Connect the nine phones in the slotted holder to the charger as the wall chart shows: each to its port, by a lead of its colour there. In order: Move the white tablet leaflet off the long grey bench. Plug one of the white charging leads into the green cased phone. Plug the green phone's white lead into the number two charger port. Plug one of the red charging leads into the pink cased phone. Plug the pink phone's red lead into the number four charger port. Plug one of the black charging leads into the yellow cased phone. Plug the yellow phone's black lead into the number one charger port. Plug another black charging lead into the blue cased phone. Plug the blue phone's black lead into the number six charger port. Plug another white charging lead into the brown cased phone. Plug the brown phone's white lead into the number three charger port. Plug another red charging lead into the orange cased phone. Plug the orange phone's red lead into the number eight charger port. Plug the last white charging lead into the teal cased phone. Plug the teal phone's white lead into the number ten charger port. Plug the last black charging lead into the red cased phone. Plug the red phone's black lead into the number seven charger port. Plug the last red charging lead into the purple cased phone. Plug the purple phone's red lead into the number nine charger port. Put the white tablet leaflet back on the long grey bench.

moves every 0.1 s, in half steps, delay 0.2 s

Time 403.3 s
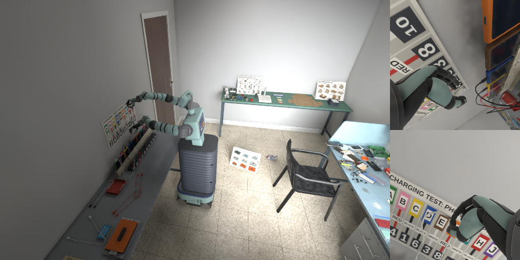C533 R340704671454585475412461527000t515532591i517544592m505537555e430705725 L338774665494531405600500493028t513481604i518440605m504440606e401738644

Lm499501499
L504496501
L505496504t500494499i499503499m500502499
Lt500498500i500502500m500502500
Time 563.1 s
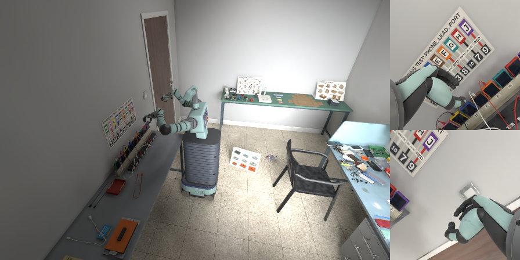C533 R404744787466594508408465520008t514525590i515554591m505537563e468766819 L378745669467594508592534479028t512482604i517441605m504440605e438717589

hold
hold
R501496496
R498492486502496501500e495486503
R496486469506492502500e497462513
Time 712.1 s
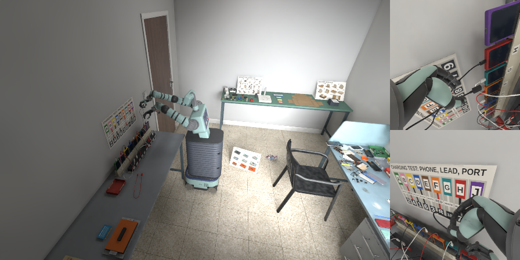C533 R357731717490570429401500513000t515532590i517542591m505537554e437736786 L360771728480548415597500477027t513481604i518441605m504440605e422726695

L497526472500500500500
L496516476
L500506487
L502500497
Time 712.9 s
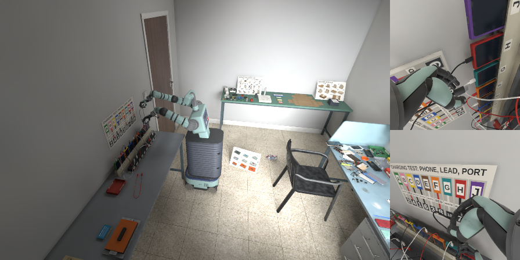C533 R357731717490570429401500513000t515532590i517542591m505537554e437736786 L358779721480549415597500477027t513481604i518441605m504440605e420728691

L502496501
hold
hold
hold
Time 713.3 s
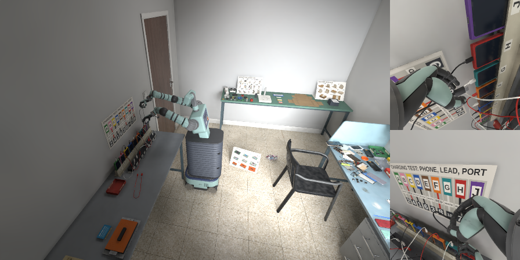C533 R357731717490570429401500513000t515532590i517542591m505537554e437736786 L357779721480549415597500477027t513481604i518441605m504440605e420728691

L506498502m500501500
L508498503t501494499i500504499m500502499
L506496502t500498500i500502500m500502500
Lt500496500i500504500m500505500
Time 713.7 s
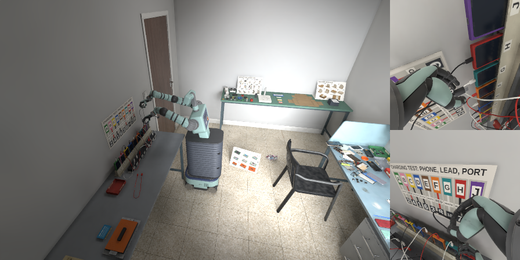C533 R357731717490570429401500513000t515532590i517542591m505537554e437736786 L358780721480549415597500477026t513480604i518442605m504441605e420728691

Li500503501
Lt500497500i500504500m500505500
Lt500497500i500505500m500505500
Li500506500m500505500
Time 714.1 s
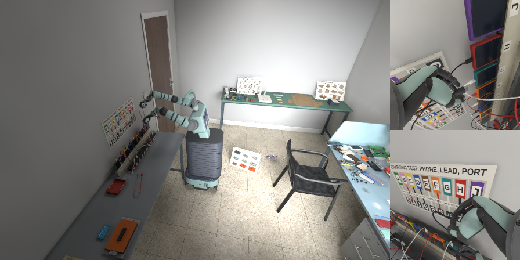C533 R357731717490570429401500513000t515532590i517542591m505537554e437736786 L358779722480549415597500477018t513476604i518445606m504445605e420728691

Lt500497500i500505500m500505500
Lt500497501i500506500m500505500
Lt500497501i500506500m500505500
Lt500496500i500506500m500505500
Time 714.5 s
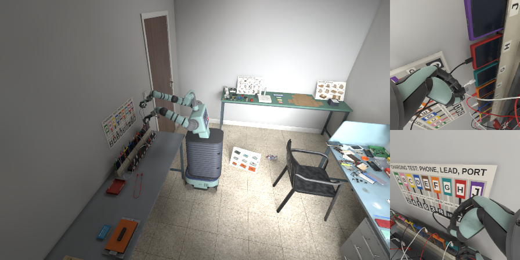C533 R357731717490570429401500513000t515532590i517542591m505537554e437736786 L358779722480549415597500477008t513473604i518452606m504452605e420728691

Lt500499500i500502500m500506500
Lt500490497i499507497m500503498
Lt501481493i499513494m500505496
Lt503473488i498517492m500507495
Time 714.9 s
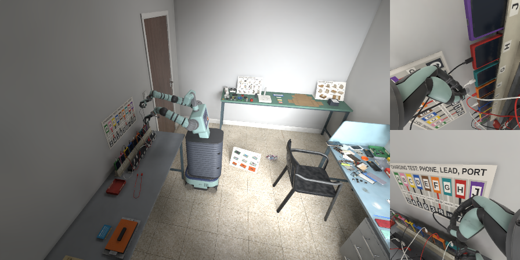C533 R357731717490570429401500513000t515532590i517542591m505537554e437736786 L358779722480549415597500477005t513473605i518455606m503456606e420728691

hold
hold
hold
R523502503 L516494490502500501500i497517491
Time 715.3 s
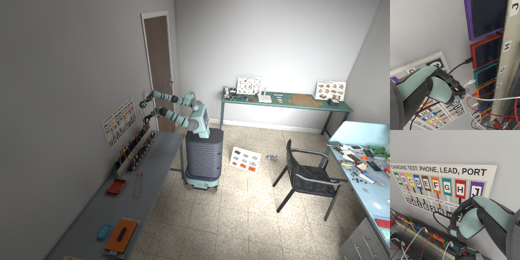C533 R357731717490570429401500513000t515532590i517542591m505537554e437736786 L358779722480549415597500477002t512471605i519456606m502455605e420728691

R545506505e496510553 L530492475
R567512505 L543488462504500501500
R579518504 L548488449507500501500
R556516481501498498500 L530496440
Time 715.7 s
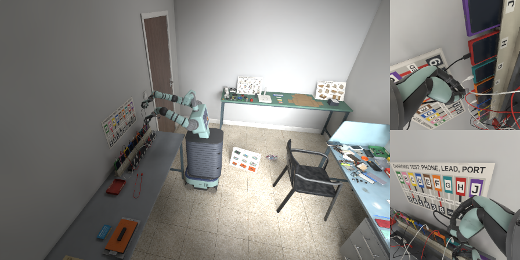C533 R365733718490570429401499513000t515532590i517542591m505537554e437737796 L363779717479550416597502476002t512471605i519457605m502455605e422723685

R520516455 L507504434
R494516439 L491510431
R485514435 L484512431t503482494i498512495m502506497
R484512436 L483512435
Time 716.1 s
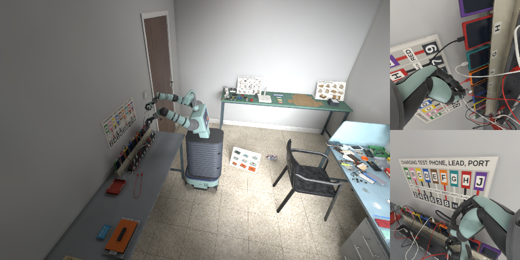C533 R371737710491570429401500513000t515532590i517542591m505537554e436738794 L366780703478552417597502476002t512471604i519457605m502455605e423721672

R488514442 L486516440
R491530457 L491528457
R496544473i500497498 L494542475
R497552490 L496552492
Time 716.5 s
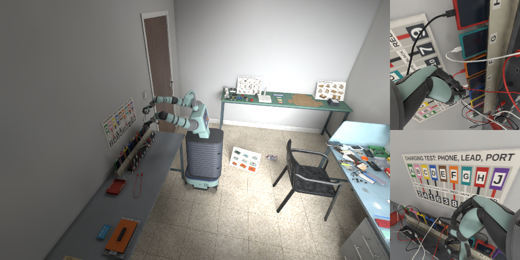C533 R368742697491570430401500512000t515533590i517541591m505537554e436740781 L362785690479552417597502477002t512471605i519457606m504455605e422724662

R500556500 L498556499
R500556503 L500556500
R502556501 L502556501
R503556500 L502556501t502480493
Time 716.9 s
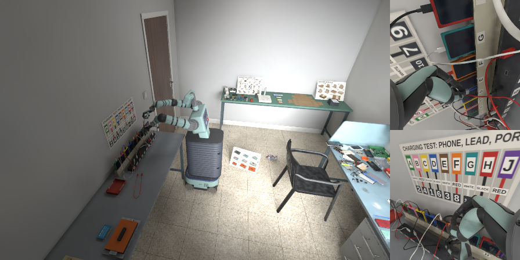C533 R366755695491570429401500513000t515533590i516541591m505537554e435747782 L361798688479552417597502477002t512471605i519457606m504455605e419731663

R502556501e495530509 L502556501
R502558501 L502556501
R502554501 L500556500m500507497
R502548501 L502548501i497513495
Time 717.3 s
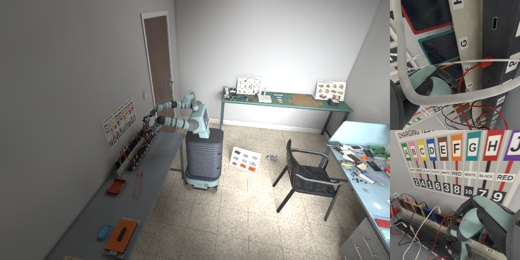C533 R366769695491570429401500513000t515533590i516541591m505537554e433754785 L360811688479552417597502477002t512471605i519457606m504455605e415739666

R503538502 L502536501e492524517
R503520502 L502520501e494516513
R503504502
hold
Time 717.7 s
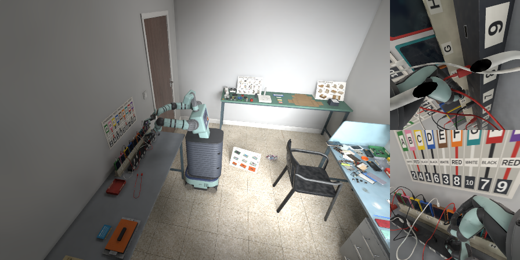C533 R366777695491570429401500513000t515533590i516541591m505537554e433759785 L360820688479552417597502477002t511471605i515457606m503456605e413744669

hold
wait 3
R502496504
hold
hold
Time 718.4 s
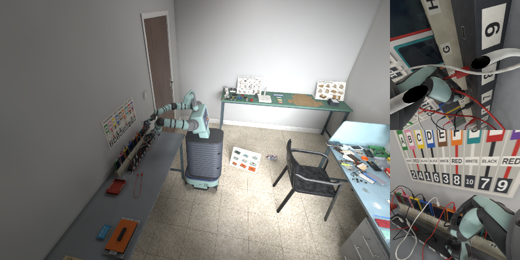C533 R366777695491570429401500513000t515533590i516541591m505537554e433759785 L360820688479552417597502476002t511471605i515457606m503456605e413745669

R503496502
hold
L503496502500500503500t504477490i501516493m501508496
L504500501502502507500t504474489i501518492m501509496
L504502501503506510500
L504504501t504473489
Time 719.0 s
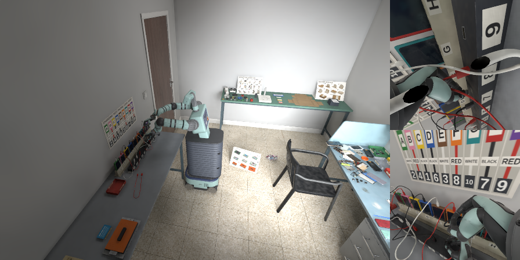C533 R366777695491570429401500513000t515533590i516541591m505537554e433759785 L360820688477552418597505476001t511471605i518458606m504456606e413745669

L504506501500502503500m500510495
L504506501501500506500
L503508500502500507500t505471487i497518491m500511494
Lt506469485i497517491m500514493
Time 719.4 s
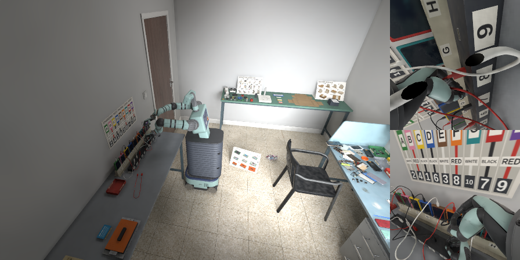C533 R366777695491570429401500513000t515533590i516541591m505537554e433759785 L360822688473552419596509474000t510469605i518462604m504455607e413746668

Lt507467482i497518489m500515492
L502504497t508466481i497519488m500516491
hold
Lt508470483i498512492
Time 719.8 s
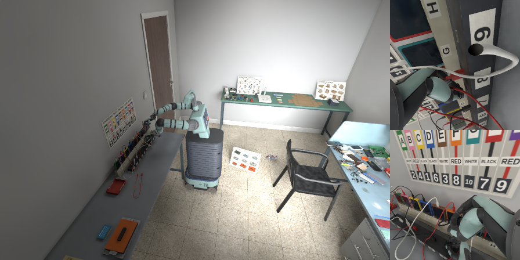C533 R366777695491570429401500513000t515533590i516541591m505537554e433759785 L360823688472552419596511473000t508464603i517469601m503451608e413747668

R503492502 L503494500
R503482502 L503480500
R503470502 L502464501
R504460501 L503454502497498500500
